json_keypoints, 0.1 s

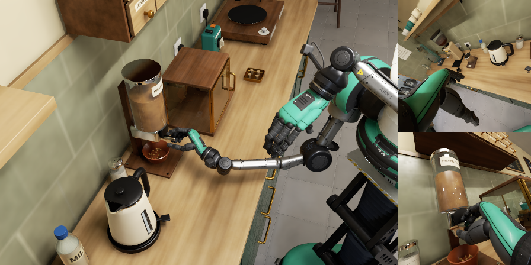R 577 -497 147, 80 -57 -19, -30 -65 70, 12, tips 19 30 125, 20 68 126, 5 44 115, -11 40 109, -21 42 98. L 430 -23 508, 0 0 -100, -100 0 0, 96, tips 15 12 123, 21 -106 124, 4 -106 125, -13 -107 122, -28 -104 102. Camera 877 498 1181, -28 -66 -70, -90 43 -5
{"right": {"points": [480.5, -429.5, 170.2, 581.4, -487.1, 136.4, 572.0, -507.8, 158.4], "thumb": [18.8, 29.8, 124.9], "index": [20.3, 68.4, 125.6], "middle": [4.9, 44.4, 114.5], "ring": [-10.7, 40.4, 108.9], "little": [-21.2, 41.6, 97.8]}, "left": {"points": [429.8, -22.7, 627.9, 371.9, -22.5, 507.9, 487.9, -22.5, 507.9], "thumb": [15.0, 12.0, 123.1], "index": [21.1, -105.6, 124.2], "middle": [4.0, -106.2, 125.3], "ring": [-12.6, -106.9, 121.5], "little": [-28.2, -104.4, 102.2]}}

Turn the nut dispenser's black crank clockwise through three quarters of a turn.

{"right": {"points": [483.1, -426.8, 175.4, 587.9, -480.6, 147.9, 576.2, -503.4, 165.3], "thumb": [18.8, 29.7, 124.9], "index": [19.0, 65.5, 123.8], "middle": [3.9, 45.4, 115.5], "ring": [-10.7, 40.2, 108.8], "little": [-21.2, 42.4, 98.2]}, "left": {"points": [429.7, -21.8, 627.7, 371.8, -21.7, 507.7, 487.8, -21.7, 507.7]}}
